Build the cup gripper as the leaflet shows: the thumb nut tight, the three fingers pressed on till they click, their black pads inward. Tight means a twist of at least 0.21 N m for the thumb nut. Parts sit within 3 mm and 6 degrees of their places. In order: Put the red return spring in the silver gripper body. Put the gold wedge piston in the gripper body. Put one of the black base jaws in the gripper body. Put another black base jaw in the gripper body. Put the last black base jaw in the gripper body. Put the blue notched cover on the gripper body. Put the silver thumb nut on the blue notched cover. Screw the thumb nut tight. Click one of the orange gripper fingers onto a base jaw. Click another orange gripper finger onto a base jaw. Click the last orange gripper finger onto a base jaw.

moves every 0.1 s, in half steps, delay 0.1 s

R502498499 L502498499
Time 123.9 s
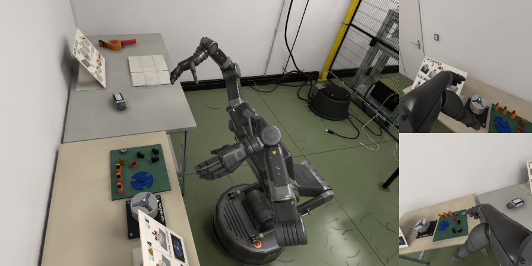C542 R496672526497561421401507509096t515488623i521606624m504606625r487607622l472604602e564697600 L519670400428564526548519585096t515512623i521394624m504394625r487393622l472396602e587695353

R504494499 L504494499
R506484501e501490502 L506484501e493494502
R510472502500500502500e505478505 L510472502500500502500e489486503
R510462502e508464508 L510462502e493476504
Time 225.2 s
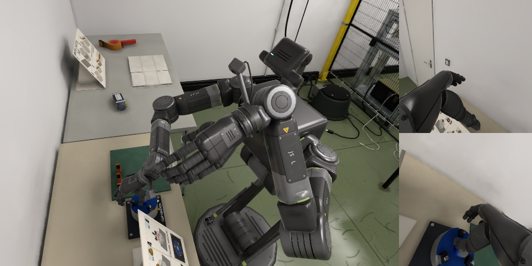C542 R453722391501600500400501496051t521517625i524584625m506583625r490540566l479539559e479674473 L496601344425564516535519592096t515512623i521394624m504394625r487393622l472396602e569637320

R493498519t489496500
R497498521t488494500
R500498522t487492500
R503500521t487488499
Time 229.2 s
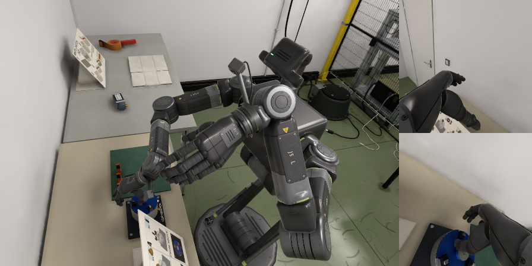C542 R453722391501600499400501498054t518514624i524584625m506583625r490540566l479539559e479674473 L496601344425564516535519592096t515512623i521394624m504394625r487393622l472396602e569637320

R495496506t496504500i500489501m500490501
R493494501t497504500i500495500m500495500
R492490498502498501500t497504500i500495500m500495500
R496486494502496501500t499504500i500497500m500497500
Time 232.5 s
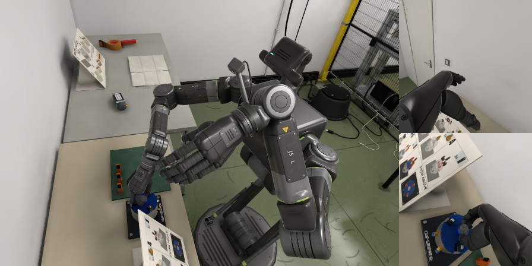C542 R463722395500600501441501419020t513530624i523565625m506564625r490540560l479540554e477673495 L496601344425564516535519592096t515512623i521394624m504394625r487393622l472396602e570637320

R503492499500536500500
R502492501499536502500t508531487r500501498l500501498
R502492501499536502500
R502492501502536501500
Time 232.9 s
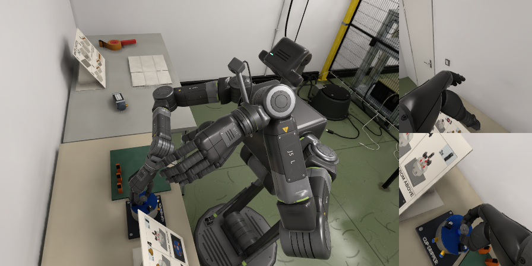C542 R464722395500600500424500435020t511530624i524564625m507565625r490541558l478541552e477674491 L496601344425564516535519592096t515512623i521394624m504394625r487393622l472396602e569637320

R502492501502538501500t510531487m498484493r499501499l500501499
R502492501500534500500
R501492503500524500500t512531487
R501492503500516500500m500484493r500501499
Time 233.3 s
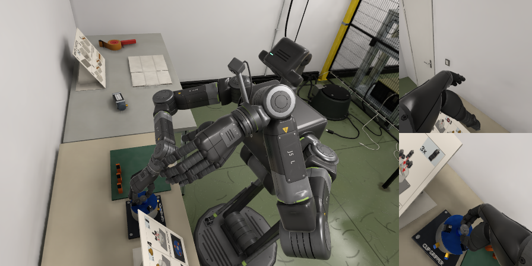C542 R464722395500600500411501454019t510530623i524564625m505565625r490542556l478542551e477676486 L496601344425564516535519592096t515512623i521394624m504394625r487393622l472396602e569637320

R501492503502514501500
R501494503500514500500t513531487
R501494503500514500500
R502492501500512500500t514532487
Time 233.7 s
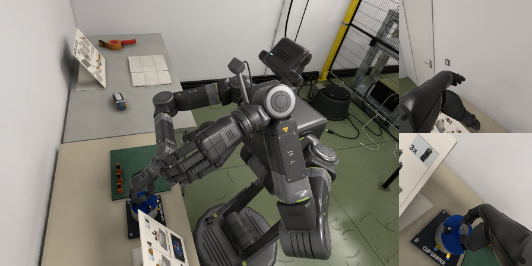C542 R463722395500600500408501462020t510530623i524564625m507565625r490543556l478542551e478676484 L496601344425564516535519592096t515512623i521394624m504394625r487393622l472396602e570637320

R502494501500512500500
R503494499500512500500e500492487
R504494500500514500500t514532486
R504494500500514500500
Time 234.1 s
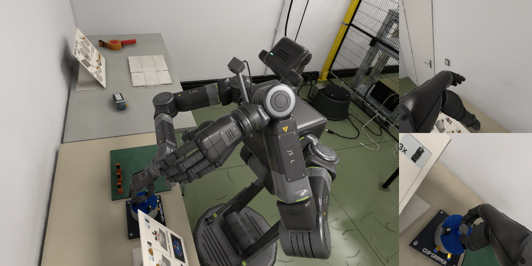C542 R463722396500600500405500469019t510530624i524564625m506563625r490543556l478542551e478676483 L496601344425564516535519592096t515512623i521394624m504394625r487393622l472396602e569637320

R504494497500512500500
R504494497500516500500t516532486i497483494m499487494
R504494497500524500500
R503494499500528500500
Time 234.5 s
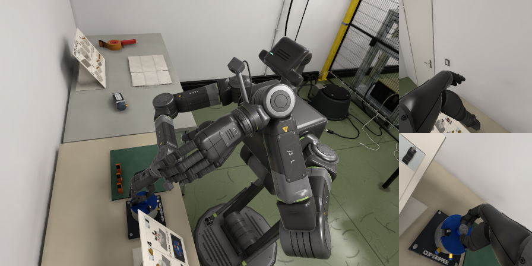C542 R463722396500600500402500479018t510530624i524564625m506562624r490543556l478542551e478676480 L496601344425564515535519592096t515512623i521394624m504394625r487393622l472396602e570637320

R504494497500524500500
R504494497500518500500
R504494497500516500500t518533486
R504494497500514500500
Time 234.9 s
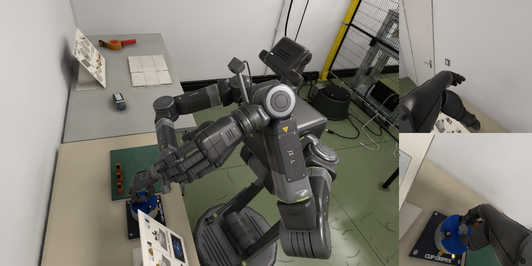C542 R463722396500600500400500493018t510530623i524564625m505562624r490543556l478542551e479677477 L496601344425564515535519592096t515512623i521394624m504394625r487393622l472396602e570637320

R504494497500514500500
R502498501500500500500
hold
Rt519533485m500488495
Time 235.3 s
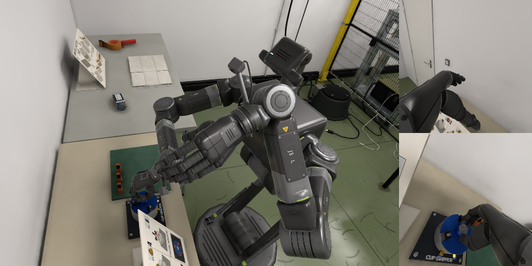C542 R463722396500600500400500496018t510530624i524564625m505562624r490543556l478542551e479677475 L496601344425564516535519592096t515512623i521394624m504394625r487393622l472396602e570637320

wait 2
Rt517532486m500490495
Rt510516496i498492498m500495498
R503500499t500499500i500501500m499500500
R503498499m500501500
Rt501499500i500502500m500502500
R504496502t502499500i500502500m500502500
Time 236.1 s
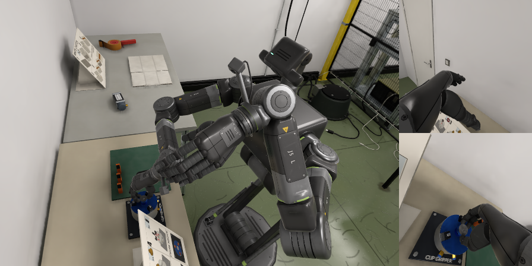C542 R463722396500600500400500496022t509528624i524566625m505563625r490543556l478542551e479677476 L496601344425564516535519592096t515512623i521394624m504394625r487393622l472396602e570637320

R502496501t502497500i500503500m500503500
R502496501t503492500i500508500m500509500r500498503l500500502
R501494503t503493500i500506500m501508500r500498506l501498505
R501486503t503496500i500503500r500498506l501496505
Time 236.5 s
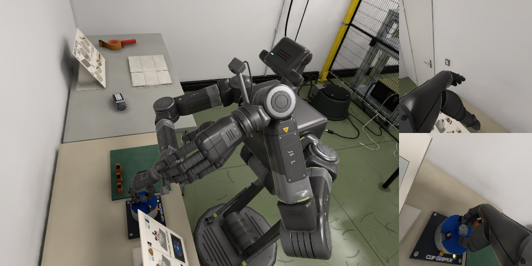C542 R463721395500600500400500496030t512524624i524570625m505568625r490542556l478542551e479677475 L496601344425564516535519592096t515512623i521394624m504394625r487393622l472396602e570637320

R501476503t502500500r500500503l501498505
R501472503r500500502l500500503
R503472504r500500502l500500503
R501482503r500500502
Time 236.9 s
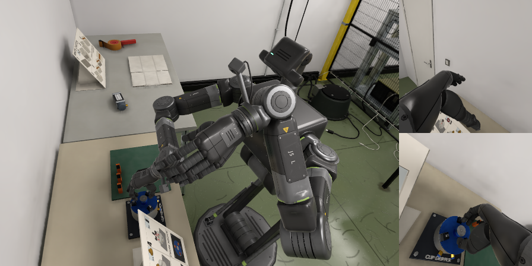C542 R463718395500600501400500496038t514520624i524573625m506573625r490540562l479539557e479676475 L496601344425564516535519592096t515512623i521394624m504394625r487393622l472396602e570637320

R501490503r500500502
Rr500500502
hold
hold
Rt501499501i500501501m500499500
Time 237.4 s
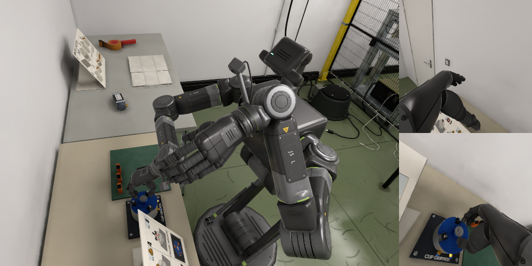C542 R463716395500600501400500496037t514521624i524573625m506573625r490540566l478539559e479675475 L496601344425564516535519592096t515512623i521394624m504394625r487393622l472396602e570637320

Rt500492502i498510502m499491496
Rt500481501i496521501m499476479
Rt500474500i493526499m500472460
Rt500475497i494521497m501481460
Ri495512497
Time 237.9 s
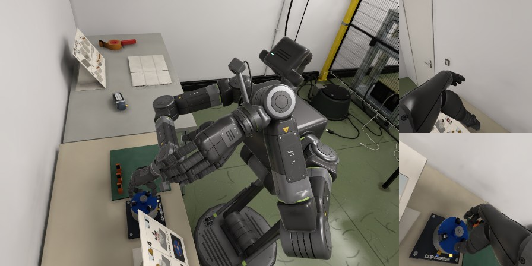C542 R463716395500600501400500496053t515503626i520594627m505549603r490540566l478539559e479675475 L496601344425564516535519592096t515512623i521394624m504394625r487393622l472396602e570637320

Rm501500488
Rm500500495
Rt501499500m500501497
hold
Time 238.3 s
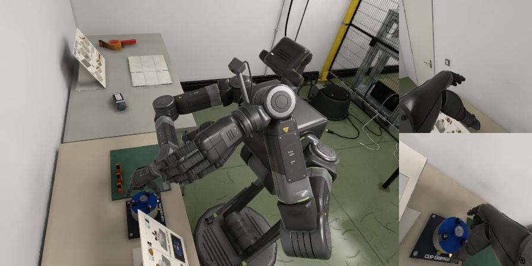C542 R463716395500600501400500496071t515488623i515605624m506543576r490540566l478539559e479675475 L496601344425564516535519592096t515512623i521394624m504394625r487393622l472396602e570637320

R494498508t500511502i500495502
R481500520500498500500t500512502i500489502
R462500537500494500500t500511501i500489501
R443500552500490500500t500510500i500488500e489490564
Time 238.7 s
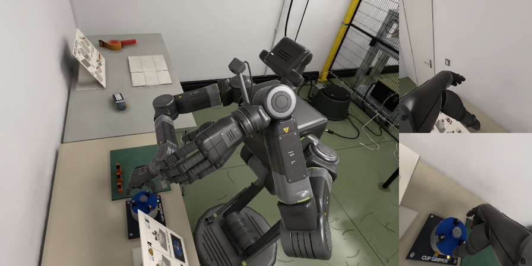C542 R461716397500600501400500495058t515498625i515597626m506544575r490540566l478539559e478675476 L496601344425564516535519592096t515512623i521394624m504394625r487393622l472396602e570637320

R431500564497488501500t500509500i500490500e491488578
R424502570497488501500t500510500i500489500e495490580
R423510571498486499500t500510500i500489500e499492580
R424518570500484500500t500510500i500490500e503498575
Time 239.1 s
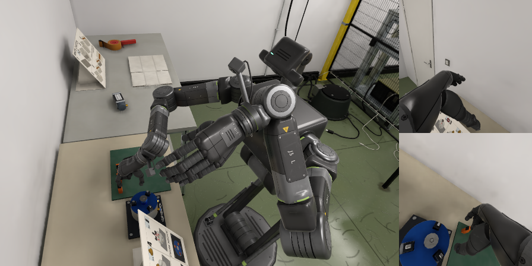C542 R447717409500600500401500487039t515509625i515583626m506544575r490540566l478539559e477673490 L496601344425564516535519592096t515512623i521394624m504394625r487393622l472396602e570637320

R431532564500484500500t500509500i500488500
R442550556499486502500t500509500i500494500
R457560542499488502500t500509500i500494500
R477562524499492502500t500503499i500493499m500500499
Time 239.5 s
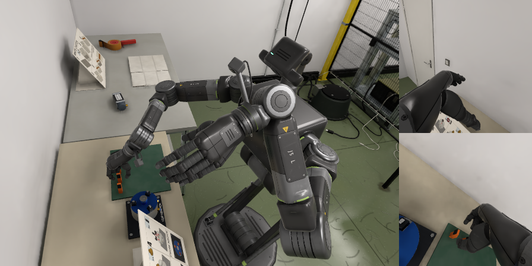C542 R434724421500600500403500477022t515520625i515572626m506544575r490540566l478539559e478674503 L496601344425564516535519592096t515512623i521394624m504394625r487393622l472396602e570637320

R490544511500496500500t501513497i502482496m500500497r500500498l501500498
R498524504t500502499i500497499m500499500r500500501l501500500
Rt501510498i501493498m500500499r500500499l500500499
R503498499t499496501i498509502m500500502r500500501l500500501
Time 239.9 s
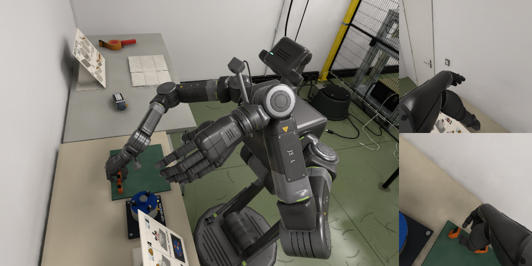C542 R432732423500600500403500474008t516529623i516561624m506543573r490540565l479539559e479678506 L496601344425564515535519592096t515512623i521394624m504394625r487393622l472396602e570637320

hold
Ri499507502m500500501r500500501
hold
R502508501i500501500
